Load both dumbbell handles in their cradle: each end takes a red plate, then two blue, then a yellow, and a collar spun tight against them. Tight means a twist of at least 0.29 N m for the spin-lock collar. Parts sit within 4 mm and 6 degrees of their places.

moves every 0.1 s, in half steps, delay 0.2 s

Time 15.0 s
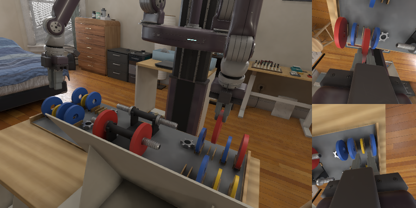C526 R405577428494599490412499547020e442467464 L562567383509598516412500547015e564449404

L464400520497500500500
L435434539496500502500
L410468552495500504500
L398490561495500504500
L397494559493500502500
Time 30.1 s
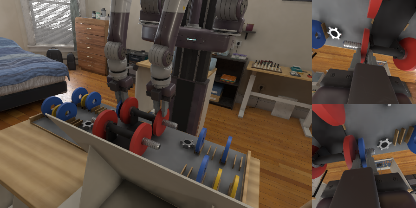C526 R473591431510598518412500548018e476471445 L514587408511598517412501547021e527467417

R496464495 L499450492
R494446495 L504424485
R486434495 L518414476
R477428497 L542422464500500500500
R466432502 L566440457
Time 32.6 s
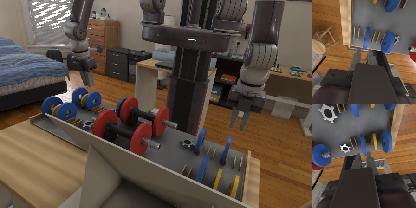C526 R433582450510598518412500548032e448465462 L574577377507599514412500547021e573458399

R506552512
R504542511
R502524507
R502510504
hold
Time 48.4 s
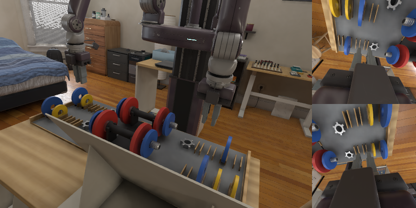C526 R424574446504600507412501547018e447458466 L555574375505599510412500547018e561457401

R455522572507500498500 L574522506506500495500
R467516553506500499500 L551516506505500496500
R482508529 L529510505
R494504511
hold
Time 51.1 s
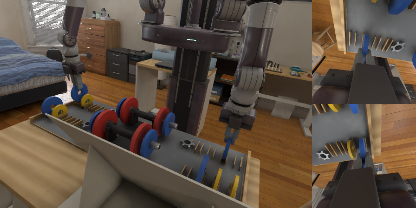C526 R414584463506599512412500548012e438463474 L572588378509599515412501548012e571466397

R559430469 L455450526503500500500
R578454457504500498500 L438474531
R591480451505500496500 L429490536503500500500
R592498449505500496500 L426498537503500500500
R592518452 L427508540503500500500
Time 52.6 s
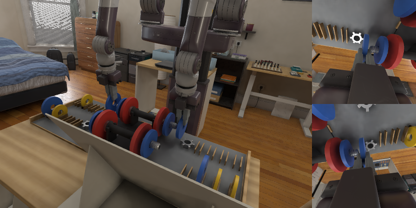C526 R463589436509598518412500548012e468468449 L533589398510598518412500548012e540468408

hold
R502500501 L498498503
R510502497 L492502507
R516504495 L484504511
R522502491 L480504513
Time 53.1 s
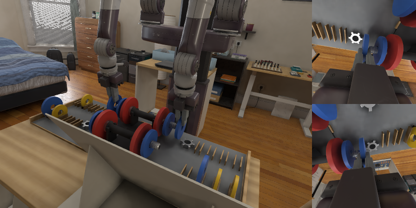C526 R463589436510598518412500548012e468469448 L533589399510598518412501548012e539468408

R523500490 L479502514
R526500489 L478500516
R527500488501500498500 L475498516
R526498489 L475498516
R522498491 L479498514502500501500
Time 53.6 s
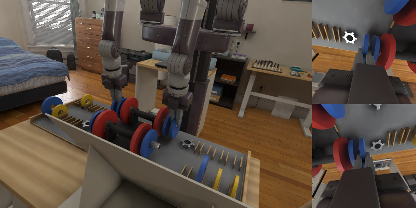C526 R469590433510598518412500548012e472470446 L527591402510598518412501548012e535469411

R514498495 L488498509
hold
hold
hold
R502502501500500500514 L500500503500500500514
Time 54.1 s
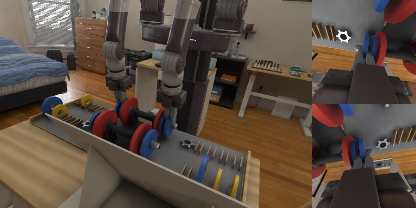C526 R472590431510598518412500548012e474470445 L524591404510598518412500548012e533470412

R502502501500500500506 L500500503500500500506
L500502503
hold
hold
hold
R501488498 L501492498
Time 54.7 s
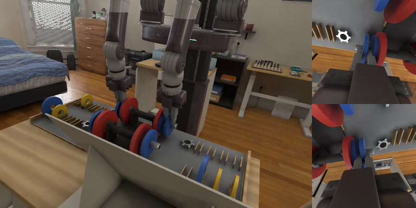C526 R472591432510598519412500548018e474470445 L523590404510598518412500548018e533470412

R499466494 L500478497
R490440490 L499456492
R479416489 L498436486
R459412491497500500500 L499426474
R434424497495500504500 L506426462
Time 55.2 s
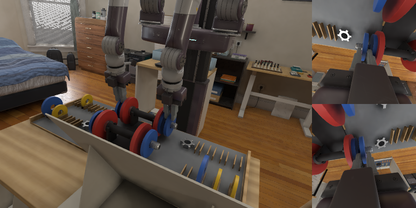C526 R470582430510598518412500548018e474461448 L523584402510598518412500548018e535463413

R412446503491500506500 L516438449497500500500
R398470508487500507500 L527454435489500504500
R390488512484500511500 L536472427485500506500
R388500515484500511500 L542488422484500508500
R389506513484500511500 L545504421484500508500
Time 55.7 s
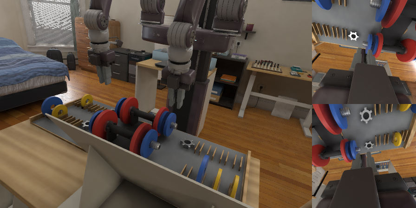C526 R450567430506599510412501548018e463451457 L527568390507599513412500548018e544452411

R390514512484500511500 L547514422484500508500
R390522512486500509500 L546522424485500506500
R392528513488500509500 L543528424486500505500
R395534513488500509500 L540534428486500505500
R399538511488500509500 L538538434488500506500
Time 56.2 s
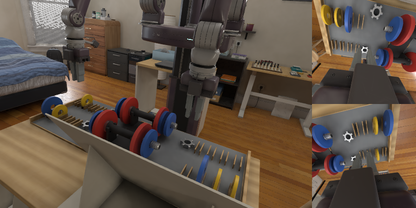C526 R422570432499600496412501547018e448457464 L538570369500600501412500548018e554456404

R411538510488500509500 L533536444489500504500
R431532508490502507500 L524530458492500504500
R458522508 L515520474
R482510507498500503500 L507510490497500500500
hold
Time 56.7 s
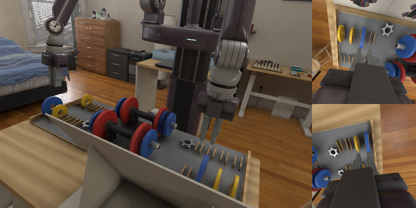C526 R399578434494599487412501548018e438468469 L545578354496600494412500547018e560466398

hold
hold
R497524498500500500514 L501524498500500500514
R496546495 L501546496
R498560493 L498560496
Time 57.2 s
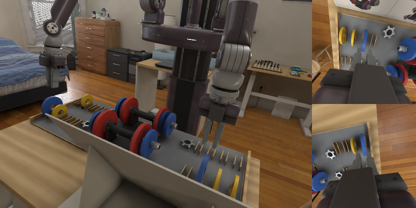C526 R398579435493599487412500547018e437470469 L546579354496600493412500548018e559467397

R498562493 L496560495
R496556495 L498554496497500500500
R497544498 L500544497
R500524500 L500526500
L502510501
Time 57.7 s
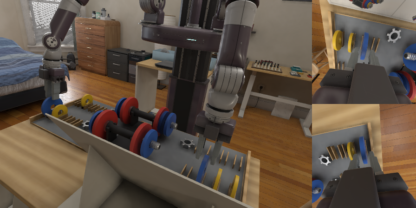C526 R397594433493599487412500547032e436484467 L545593352496600493412500548032e558480395

R502502501
R502502501499500502500
hold
R500500500
hold
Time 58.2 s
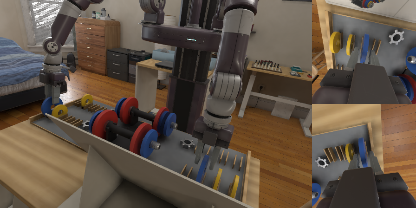C526 R397596433492599486412500547032e436485467 L545595352496600492412501548032e558481395

hold
R502500501500500500468 L502500501500500500468
hold
hold
hold
R500488503 L502496501
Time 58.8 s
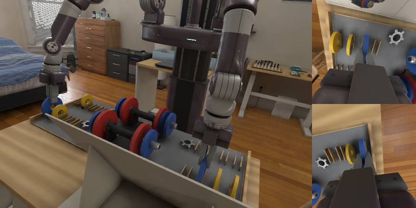C526 R397595432493599486412500547012e436485467 L545595352496600492412500548012e558481395

R500468503 L502486501
R500438500 L502470501
R506408499 L500454503
R516394495 L500444503
R531396486 L500434503
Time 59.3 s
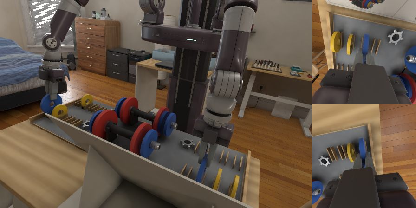C526 R397588432493599487412500547012e437475468 L545592352497600492412501548012e559476395

R552416475501500498500 L491444508
R570440461504500498500 L472468517
R584468453505500496500 L455494526
R592490449 L445510526502500501500
R593508451502500497500 L442518529
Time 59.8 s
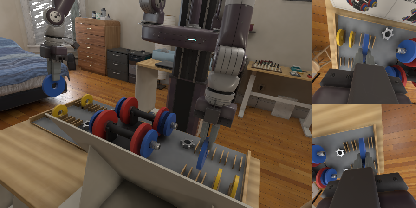C526 R408567426493599488412499548012e447458464 L541580354496600492412501547012e555467399

R592522452504500498500 L446520531500500500500
R590538455504500498500 L447520533
R584554459502500497500 L447520533500500500500
R575564462502500497500 L450520529
R566570467 L455516526502500501500
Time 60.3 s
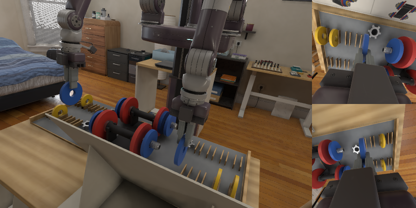C526 R431572413495600492412499548012e459462453 L526585362497600493412501547012e545472402

R553564473501498498500 L464512520
R542550482 L475508519
R529530489 L486504512500500500500
hold
R504500501
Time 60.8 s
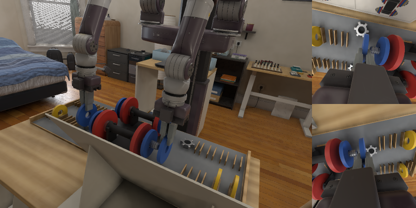C526 R445589405497600494412500547012e465475445 L516589367497600494412500547012e539475405

hold
hold
R508500499 L492500507
R516504495 L483502509
R522504491 L480502513
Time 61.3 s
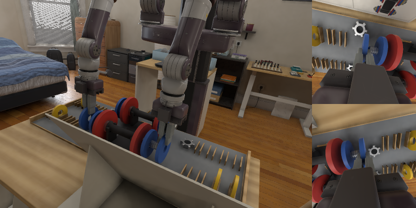C526 R446590405497600494412500547012e465476445 L515590368497600494412500547012e539475405

R523500490 L479500514
R526498489 L475498516
R529498489 L472498517
R526498489 L475498516
R523498490 L480498513
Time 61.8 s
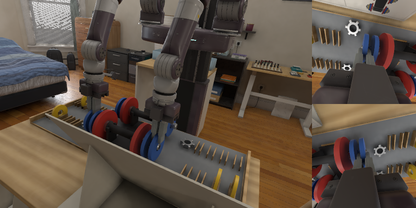C526 R452590401497600494412500547012e469477443 L509590371497600494412500547012e535477407

R514498495 L488498509
hold
hold
hold
R503502502500500500515 L500502503500500500514
R503502502500500500506 L500502503500500500506
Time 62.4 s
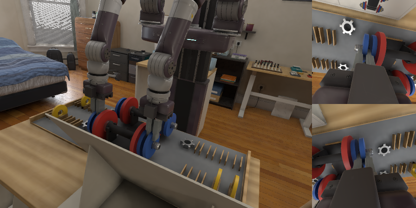C526 R455591400497600494412500547012e471477442 L506590372497600494412500547012e533477408

R504502501
hold
hold
hold
R500490503 L502490501
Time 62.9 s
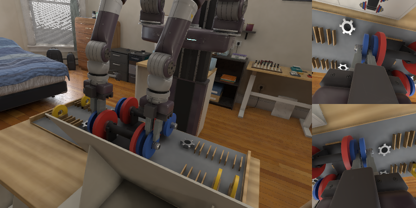C526 R455590400497600494412500547018e471478442 L506590372497600494412500547018e533477408

R500468503 L502468504
R497440508 L508440503
R492418517 L516416502
R474412528 L536410495500500500500
R451420538500500500500 L559422482
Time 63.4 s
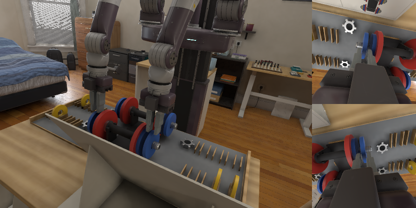C526 R454579401497600494412500547018e471467445 L508579372497600493412500547018e535467410

R431446548500500500500 L577446468500500500500
R417472552499500502500 L590472458
R409498556 L597496456498500499500
R406514557 L598514454
R409528553499500502500 L598528454497500500500
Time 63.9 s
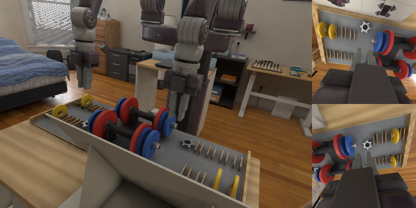C526 R437567413496600492412500547018e461456454 L527567364496600493412500547018e548455406

R413542552 L594542456
R416554547 L587554458
R423562542 L579562460
R433560535 L565560464
R449550527499500504500 L549550475497500500500
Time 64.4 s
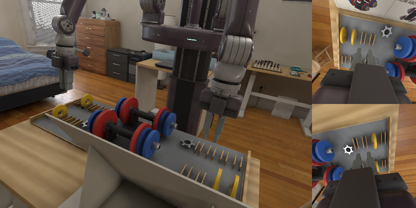C526 R415578424496600491412501547018e446466461 L549577352495600492412499548018e562465397

R469532517 L533534487
R487516510
L506504499
hold
hold
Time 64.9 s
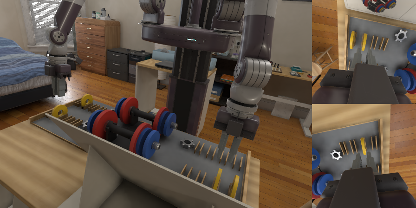C526 R407585428495599491412500547018e442473463 L556584348495599491412500548018e567472394

hold
R500520500498502499514 L500520500500500500514
R500538497 L498540499
R500550497500500500500 L497552498
R498550496 L497550498
R500546497 L498546499
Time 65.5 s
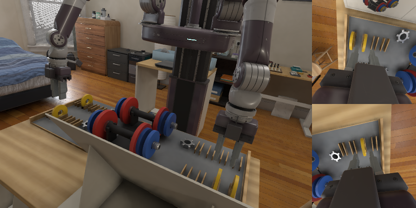C526 R407590428495599491412500548032e441480462 L556590347495599491412500548032e566479393

R500538497 L498538499
R498522499 L500524500
hold
hold
L502500501
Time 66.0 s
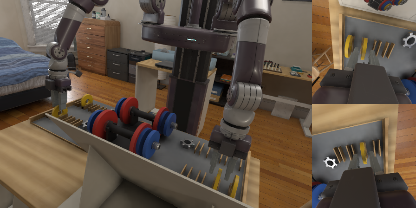C526 R406599426495599491412500548032e441488461 L555599347495599491412500548032e566487393

R502502501500500500468 L502500501498500499468
R502502501
hold
hold
R500496503 L502498501
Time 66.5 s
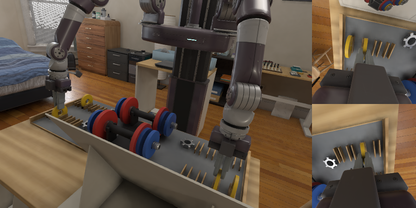C526 R407599426495599491412500548009e441488461 L555599347495599490412501548009e566486393

R500480503 L502480501
R502456501 L500458503
R504430501 L499430502
R511416499 L492414507
R538432484 L465430519
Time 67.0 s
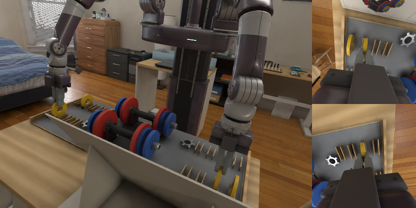C526 R407591426495599491412500548009e441479461 L555591347495599490412501548009e566479394

R567460465501500498500 L436460537503500500500
R585486454502500497500 L416486547
R591498451 L409498546503500500500
R592506452501500498500 L409510549503500500500
R589514453501500498500 L411516547503500500500
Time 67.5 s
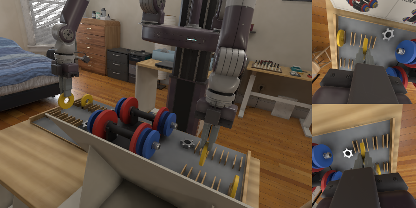C526 R423581418495600492412500548009e451469455 L539581355496600491412501547009e555468399

R587528456 L416528547
R579536460501500498500 L424538543503500500500
R562534469 L440536535
R543526477 L456526524
R524514488 L476512512
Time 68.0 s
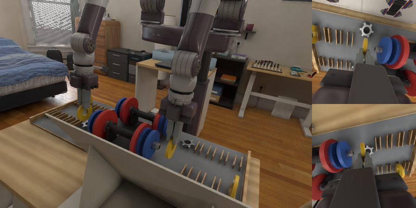C526 R443588406496600494412499548009e463474446 L519588366498600494412501547009e541474404

hold
hold
hold
R511504496 L492504507
R519508492 L481506511
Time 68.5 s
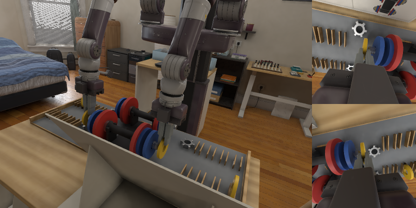C526 R446590405496600493412500548009e465476445 L516590368497600494412500547009e539476405

R523506490 L477506513
R523502490 L477502513
R523500490 L477500513
R522500491 L479500511
L488502509
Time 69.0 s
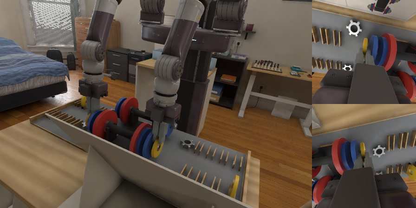C526 R451591402496600494412500548009e469478443 L510591370497600494412501547009e535477407

L495500504
R502500501
hold
R502500501500500500514 L499502502499500502514
R502500501500500500507 L500502503499500502507
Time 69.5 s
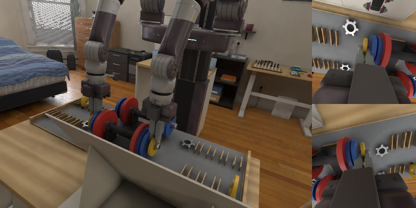C526 R453591401496600494412500548009e470478443 L509591371497600494412501547009e534478407

L498502503
hold
R502498501 L499498504
R502480504 L502480504
R501456508 L506456505
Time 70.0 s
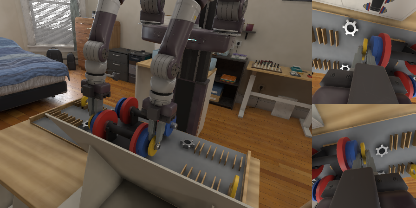C526 R453591401496600494412500548016e470478443 L509591371497600493412500547016e534477407

R496430522 L521432499
R485418539501500498500 L544428491
R468426558508500496500 L569450475499500502500
R454446576513500493500 L586478463
R447472588516500492500e477474523 L594496456497500500500e557484468
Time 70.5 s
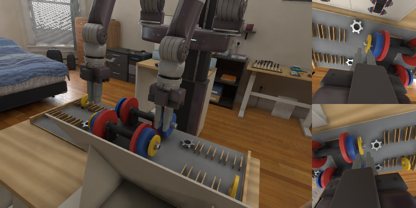C526 R449574408497600495412500548016e468461449 L517577369496600492412500547016e541464407

R443492595516500492500e454480538 L597500456e535490481
R442508599515500494500 L600504455497500500500
R445518599515500494500 L600506455496500502500
R449528597515500494500 L600514455
R449536592512500494500 L596522453497500500500
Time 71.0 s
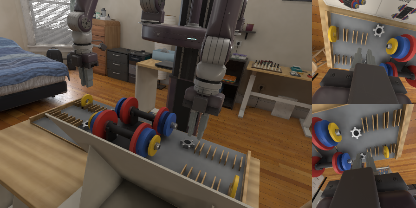C526 R435572432504600507412500548016e456457458 L541576357494599490412499547016e557463400

R452546589511500496500 L592530452496500499500
R457552583510500497500 L584534456
R468546568507500498500 L570530465497500500500
R478534551506500499500 L549522475
R488520529 L527512488
